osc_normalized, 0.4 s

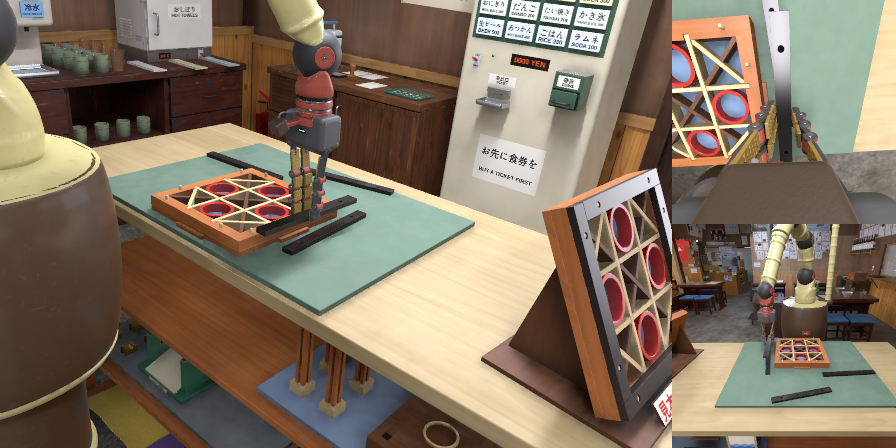R 474 -247 90, 1 -1 -100, -2 -100 1, 23. Base. Camera -249 -889 507, 71 56 -42, 65 -76 8

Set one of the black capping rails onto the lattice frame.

[-0.079, 0.279, -0.019, 0.001, -0.007, 0.028, 0.77, 0.000, 0.000, 0.000]
